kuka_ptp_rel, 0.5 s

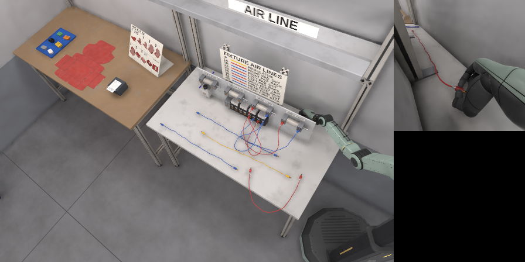R joints -19 28 55 12 -39 23, 728 305 20, 0 45 -89, 100 -2 -1, 1, tips 22 40 128, 25 67 131, 8 55 76, -13 51 68. Torso joints 805. Base. Camera -398 753 1925, 50 13 -86, 0 -99 -15

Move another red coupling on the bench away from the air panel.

PTP_REL {A1 2.74, A2 -4.27, A3 14.86, A4 -1.30, A5 -11.48, A6 -1.06}
GRIP(0.0)
